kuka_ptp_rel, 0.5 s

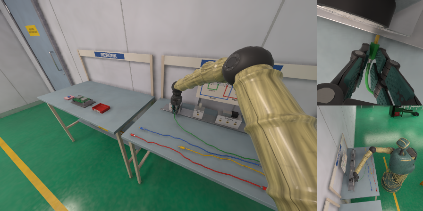R joints 122 -8 28 69 -26 -54 47, 894 94 63, 7 -1 -100, -18 -98 0, 14. Torso joints 581. Base. Camera 136 25 600, 81 24 -54, 28 -96 0

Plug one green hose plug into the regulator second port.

PTP_REL {A1 -1.94, A2 -0.13, A3 -0.24, A4 -4.21, A5 0.22, A6 -2.09, A7 -1.61}
GRIP(0.0)
